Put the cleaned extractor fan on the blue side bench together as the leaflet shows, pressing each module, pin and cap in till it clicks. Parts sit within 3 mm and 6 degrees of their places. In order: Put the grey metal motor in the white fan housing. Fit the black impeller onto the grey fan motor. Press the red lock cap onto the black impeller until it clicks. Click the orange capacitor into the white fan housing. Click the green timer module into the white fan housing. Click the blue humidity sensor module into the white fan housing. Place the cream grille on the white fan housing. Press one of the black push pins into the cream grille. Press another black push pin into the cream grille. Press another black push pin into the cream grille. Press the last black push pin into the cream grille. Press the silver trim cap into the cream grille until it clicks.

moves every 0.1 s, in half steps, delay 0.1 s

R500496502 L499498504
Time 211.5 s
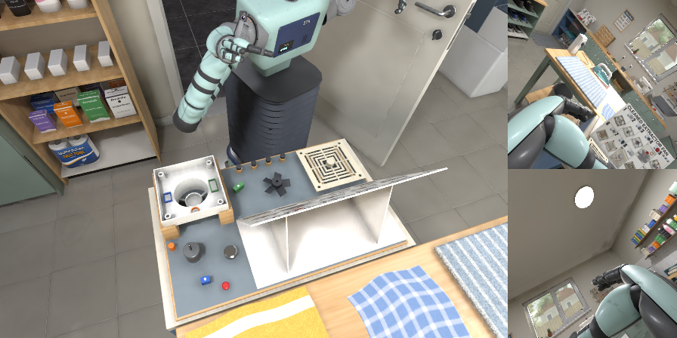C554 R500591387579484440440457432081t513490603i518589604m503589605e444673426 L592600473441510420424460551081t513510603i518411604m503411605e628592587

R497488504e517502496 L497490504
R495472507498500500500e550504490 L497472506498500500500e491472505
R495458507e576498490 L497456508e489454509
R499454506e583488495 L499454506e485444508
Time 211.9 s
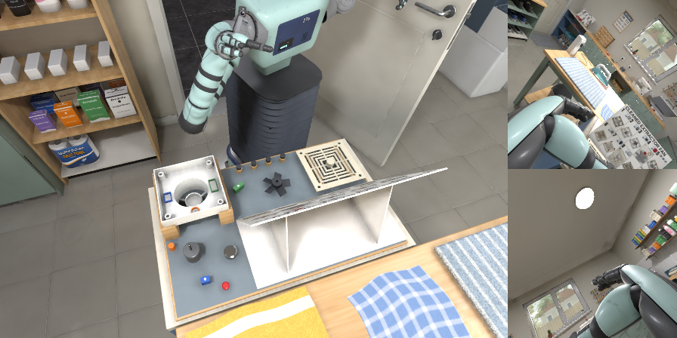C554 R499587388579484440440457433081t513490603i518589604m503589605e449673425 L592596473441509420424461551081t513510603i518411604m503411605e627590588

R502462502e578488504 L501462504e483440506
R502478498e572496507 L502478500e490456501
R503494496502500500500e556506503 L503494496502500500500e497482496
Re529506498
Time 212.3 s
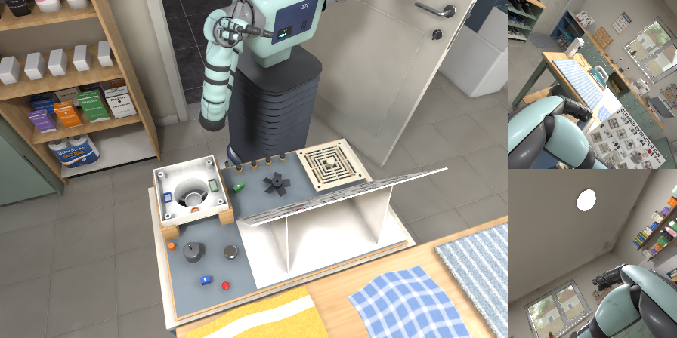C554 R500581388579484440440457432081t513490603i518589604m503589605e468671425 L592590473441510420424460551081t513510603i518411604m503411605e624578589

hold
hold
R497494506
L499496506
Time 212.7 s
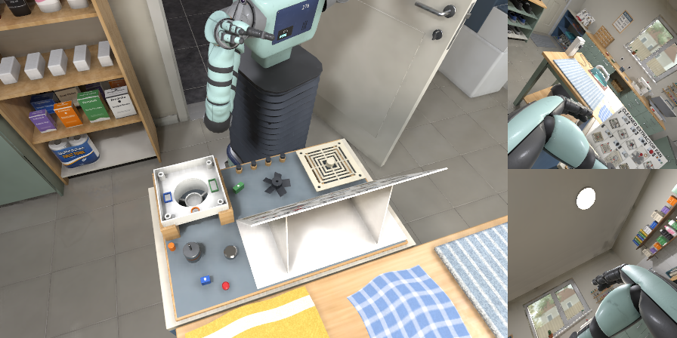C554 R500581387579485440440457432081t513490603i518589604m503589605e469671425 L592590473441510420424460551081t513510603i518411604m503411605e624578589

hold
L504498503 B500499500
L504498503 B499498500
L503496504 B499497500
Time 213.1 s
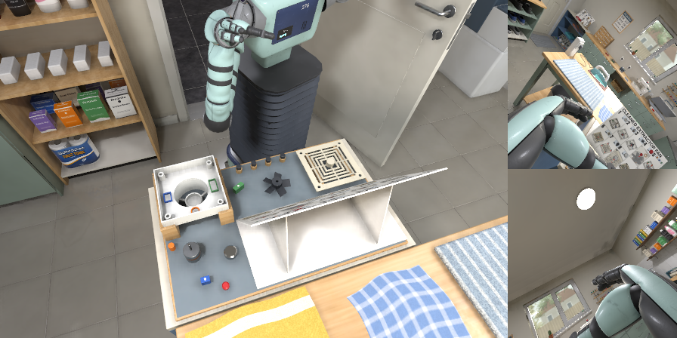C554 R500581387579485440440457432081t513490603i518589604m503589605e469671424 L593590473441510420424460551081t513510603i518411604m503411605e624579589

L503496506 B499496500
L507496505 B498495500
L509496505 B498495500
L509496507 B498494500
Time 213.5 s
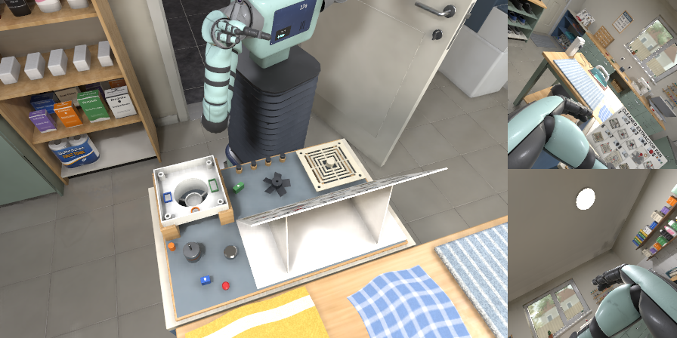C554 R498581387579484440440457432081t513490603i518589604m503589605e467671424 L592590473441510420424460551081t513510603i518411604m503411605e624582589

L513498508 B498493500
L513498506 B498493500
R498498502 L513496508 B498492500
L515496508 B497491500
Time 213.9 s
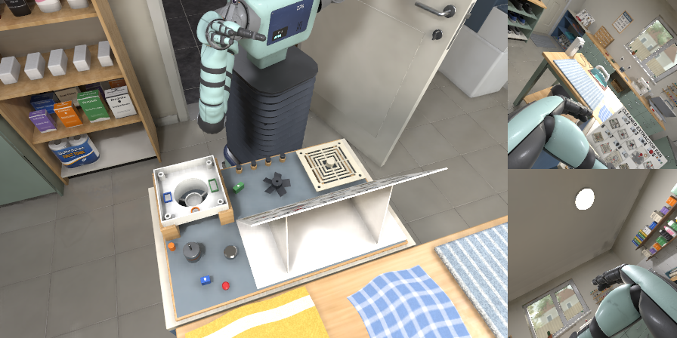C554 R495581386579484440440457432081t513490603i518589604m503589605e465671423 L593590473441510420424460551081t513510603i518411604m503411605e625585589

L517498508 B497491500
L517496510 B497490500
L519498511 B497490500
L521498509 B496489500
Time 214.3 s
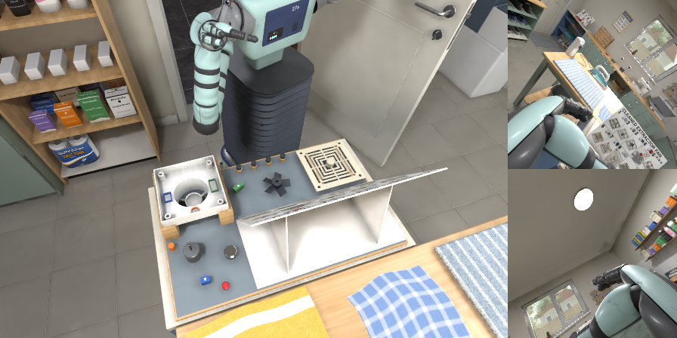C554 R491581385579484440440457432081t513490603i518589604m503589605e461671422 L592590473441510420424460551081t513510603i518411604m503411605e626593587

L523498509 B496488500
L521496511 B496488500
L521496511e524552483 B496488500
L525498511e518546488 B496487500
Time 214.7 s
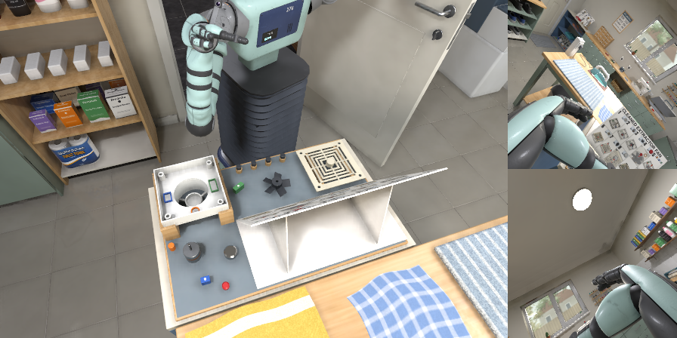C554 R486581383579484440440457432081t513490603i518589604m503589605e456671420 L593590473441510420424460551081t513510603i518411604m503411605e628605582

L527498510e513540496 B496486500
L525498509 B496486500
L525496511 B495485500
L527496512 B495485500
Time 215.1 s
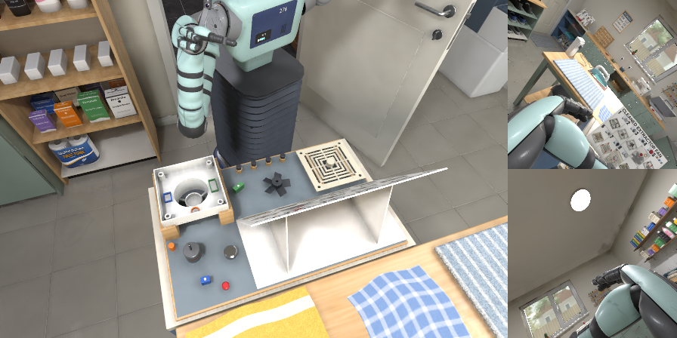C554 R480581381579485440440457432081t513490603i518589604m503589605e450671418 L593590473441510420424460551081t513510603i518411604m503411605e625614578

L527496512 B495485500
L531498512 B495485500
L531498512 B495484500
L529496512 B495484500
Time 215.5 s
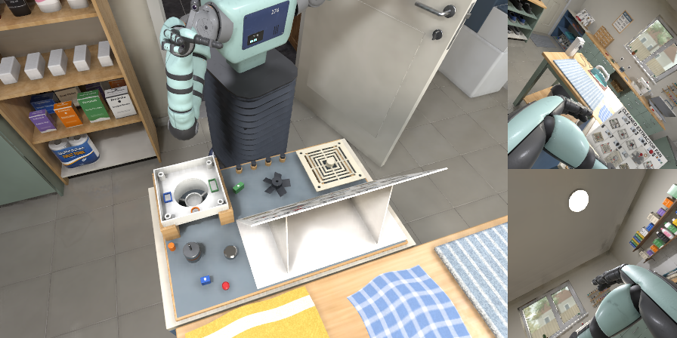C554 R473581379579484440440457432081t513490603i518589604m503589605e443671416 L593590473441510420424460551081t513510603i518411604m503411605e619621576

L529496512 B495484500
L531498512 B495484499
L531498512 B495483499
L530498514 B495483500
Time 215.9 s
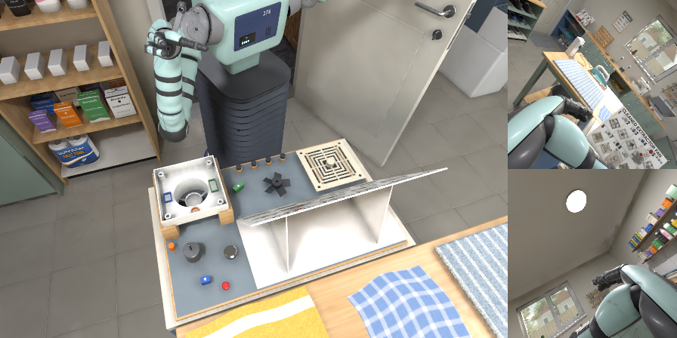C554 R465581376579484440440457432081t513490603i518589604m503589605e434671413 L593590473441510420424460551081t513510603i518411604m503411605e610627574

L529496512 B495484500
L529496512 B495484500
L533498512 B495483500
L533498512 B495483500
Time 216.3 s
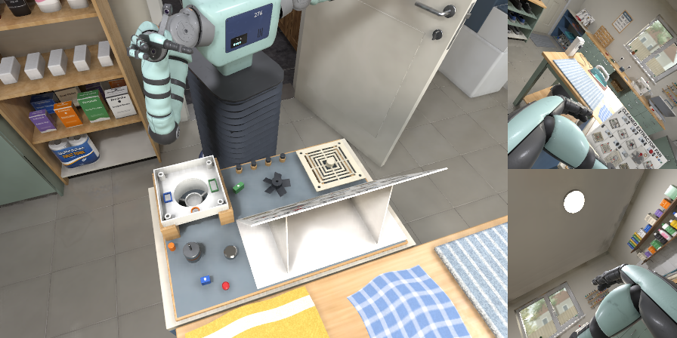C554 R459581374579484440440457432081t513490603i518589604m503589605e428671412 L593590473441510420424460551081t513510603i518411604m503411605e605629573

L529496512 B495484500
L529496512 B495484500
L531498512 B495484500
L529498512 B495484500
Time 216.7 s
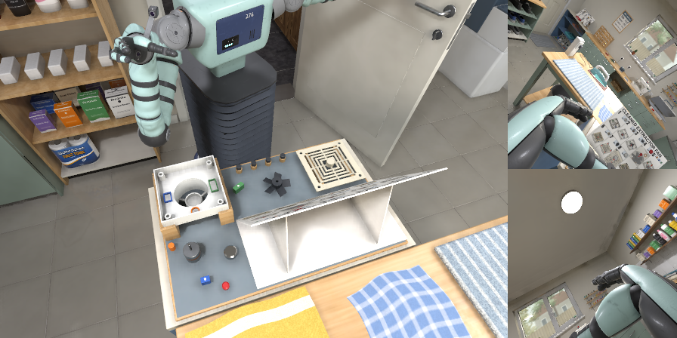C554 R450581371579484440440457432081t513490603i518589604m503589605e420671408 L593590473441510420424460551081t513510603i518411604m503411605e595631571

L529496512 B495484500
L529496512 B495485500
L527498512 B495485500
L527498512 B495485500
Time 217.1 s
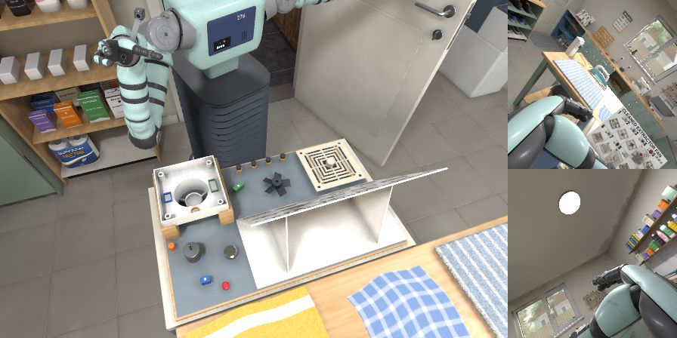C554 R444581369579484440440457432081t513490603i518589604m503589605e414671407 L593590473441510420424460551081t513510603i518411604m503411605e590632569

L527496512 B496486500
L525496511 B496486500
L525498509 B496487500
L523498509 B496487500
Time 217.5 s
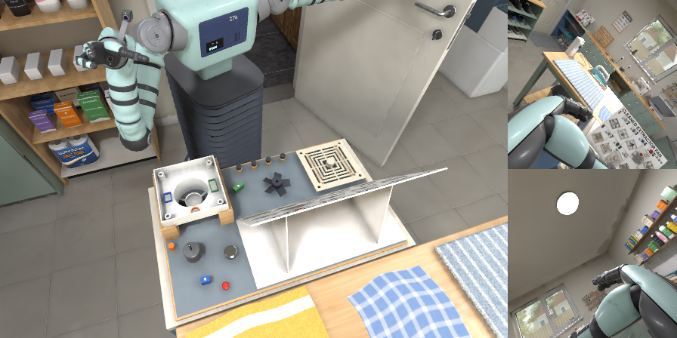C554 R438581367579485440440457432081t513490603i518589604m503589605e408671405 L593590473441510420424460551081t513510603i518411604m503411605e583632567

L523496511 B496487500
L521496511 B496488500
L519496509 B496489500
L521498509 B496489500
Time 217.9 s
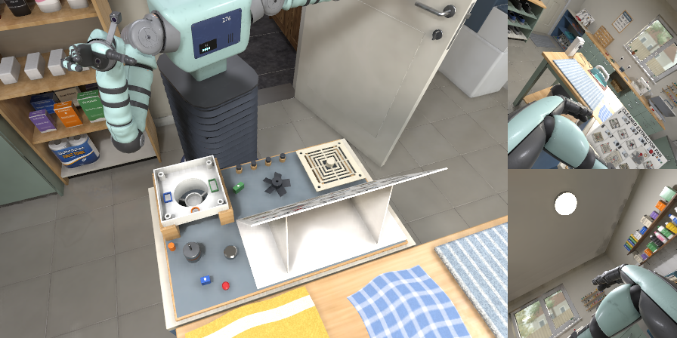C554 R433581365579484440440457432081t513490603i518589604m503589605e403671403 L593590473441510420424460551081t513510603i518411604m503411605e578631566

L519498509 B497490500
L515498506 B497490500
L515498506 B497491500
L513496508 B497492500
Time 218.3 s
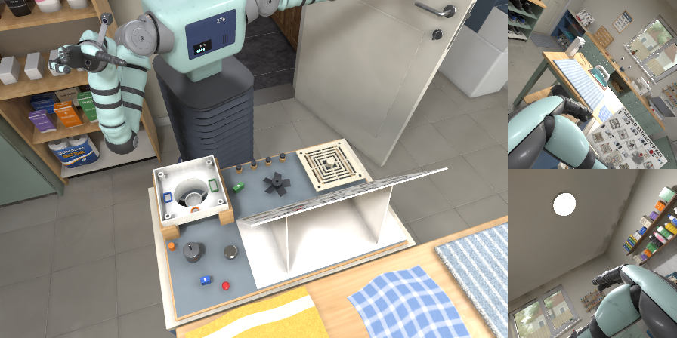C554 R429581364579485440440457432081t513490603i518589604m503589605e398671402 L593590473441510420424460551081t513510603i518411604m503411605e573631564

L513496508 B498492500
L513498508 B498493500
L512496504 B498494500
L509496505 B498494500
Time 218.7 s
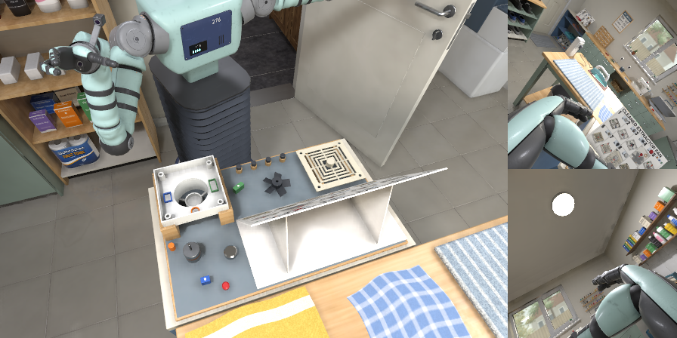C554 R425581363579484440440457432081t513490603i518589604m503589605e395671400 L593590473441510420424460551081t513510603i518411604m503411605e570630563

L507496505 B498495500
L503496504 B499496500
L503498504 B499497500
L504498502 B499497500
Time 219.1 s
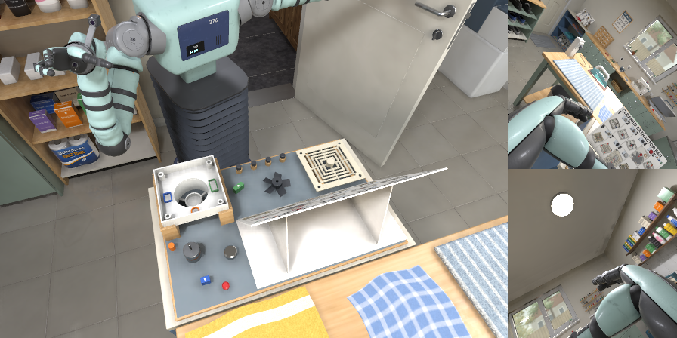C554 R423581362579484440440457432081t513490603i518589604m503589605e392671400 L593590473441510420424460551081t513510603i518411604m503411605e568629562

L502498502
hold
hold
hold
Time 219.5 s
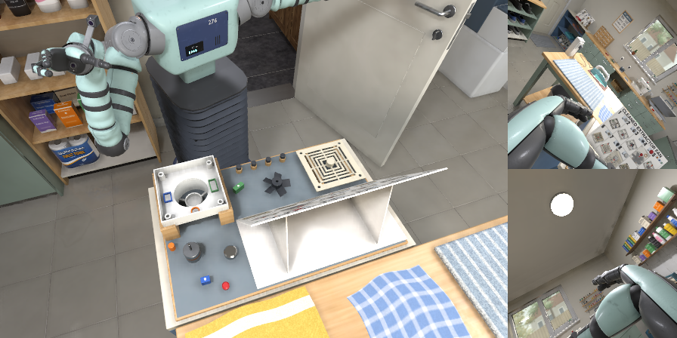C554 R422581362579484440440457432081t513490603i518589604m503589605e392671399 L593590473441510420424460551081t513510603i518411604m503411605e567629562

hold
L498496502
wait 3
Rm500498500
Ri498500500m500483498
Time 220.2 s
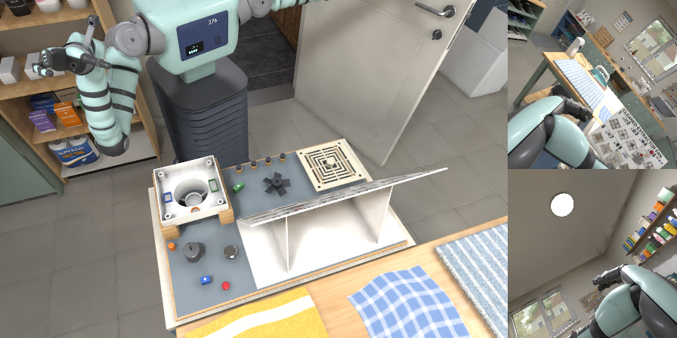C554 R423581362579484440440457432081t513490603i518589604m503589605e392671399 L593590473441510420424460551081t513510603i518411604m503411605e567629562

Ri496500500m500460486
Ri496500500m501452466
Ri497500500m502465461
Rm502485471
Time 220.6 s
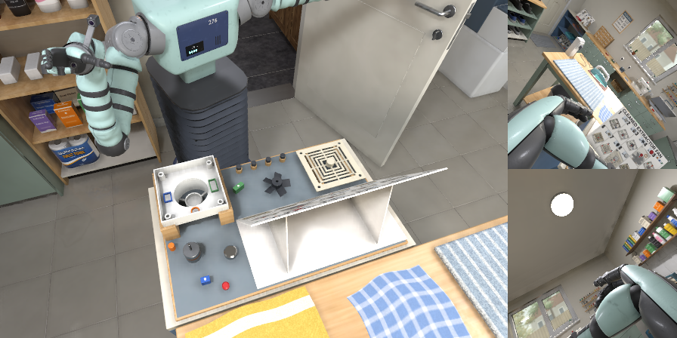C554 R423581362579484440440457432064t513490603i514589604m504544583e392671399 L593590473441510420424460551081t513510603i518411604m503411605e567629562

Rm501497487
hold
hold
R504498501500498502500m500500499
R525498495501492508500
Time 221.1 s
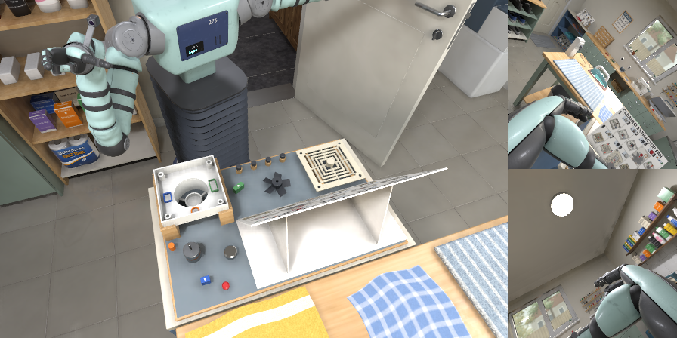C554 R423581362579485440440457432061t513489603i513589604m505537563e392671399 L593590473441510420424460551081t513510603i518411604m503411605e567629562

R560500486504484517500
R597506480507476527500e499470478
R628518476507468537500e493458473
R650538475512464548500e492448471
